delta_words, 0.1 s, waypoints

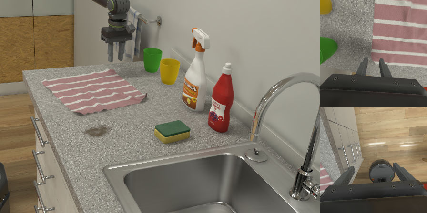R -510 592 1257, 0 100 0, -91 0 -41, 110. L -110 663 1661, 0 100 0, -83 0 -55, 32. Camera 1643, 4 46 89, 100 -9 0

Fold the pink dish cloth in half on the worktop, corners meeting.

R right 0 tipaway 0 L down 18 cw 1
